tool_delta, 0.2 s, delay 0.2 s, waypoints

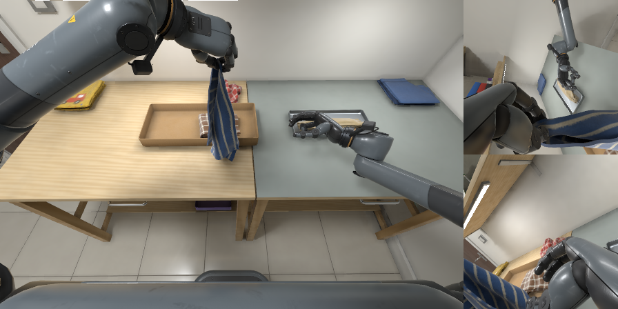R 205 463 437, -97 21 -8, -8 0 100, 34, tips 17 22 124, 26 72 124, 6 72 125, -13 40 67. L -31 247 430, 7 82 57, -100 7 2, 0, tips 17 -44 121, 25 -59 124, 6 -53 122, -14 -43 56. Base. Head 0 54. Camera 634, 0 81 58, 100 0 0

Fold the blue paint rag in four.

R497502512500500500499t500500500i500500500r500500499 L500500499500500500500t504472484i499518492m500511493r500500500 B499500500
